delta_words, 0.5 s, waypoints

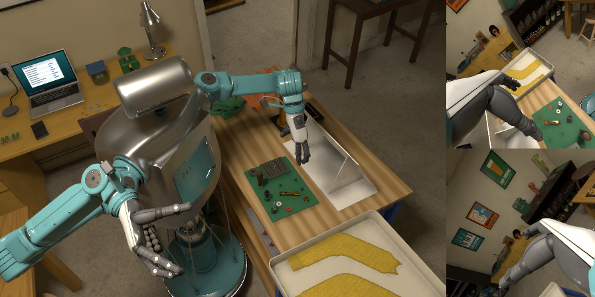R -146 581 318, 99 0 -16, -15 29 -94, 96, tips 15 -12 123, 21 106 124, 4 106 125. L 129 875 785, -14 98 15, -40 -20 90, 96, tips 15 12 123, 21 -106 124, 4 -106 125. Base. Camera 1223, -8 73 68, 99 11 0

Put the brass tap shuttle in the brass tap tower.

R right 0 L right 0 close 16t500500500i496500500m501555477
